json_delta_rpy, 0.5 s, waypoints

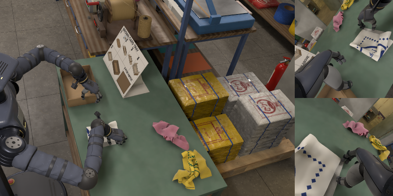R 568 -93 859, 0 0 -100, 100 -4 0, 48, tips 15 15 124, 24 78 125, 6 79 125, -10 41 66, -21 39 60. L 488 162 972, -12 6 -99, -90 42 14, 61, tips 15 -9 124, 24 -84 125, 6 -85 125, -10 -40 66, -22 -40 59. Base. Camera 224 -1038 2270, 33 62 -72, 93 -36 11

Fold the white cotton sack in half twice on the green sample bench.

{"right": {"position": {"x": 0.0, "y": -0.9, "z": -3.8}, "rotation": {"roll": 0.0, "pitch": 0.0, "yaw": -4.6}, "grip": 0.51, "thumb": {"thumb_x": 0.1, "thumb_y": -0.1, "thumb_z": 0.0}, "index": {"index_x": 0.0, "index_y": 0.2, "index_z": 0.0}, "ring": {"ring_x": 0.0, "ring_y": 0.0, "ring_z": 0.1}, "little": {"little_x": 0.5, "little_y": 0.1, "little_z": -0.6}}, "left": {"position": {"x": -0.1, "y": 0.2, "z": 0.0}, "grip": 0.64, "thumb": {"thumb_x": 0.1, "thumb_y": 0.1, "thumb_z": 0.0}, "middle": {"middle_x": -0.1, "middle_y": 0.3, "middle_z": 0.4}, "little": {"little_x": 0.2, "little_y": 0.0, "little_z": 0.1}}}
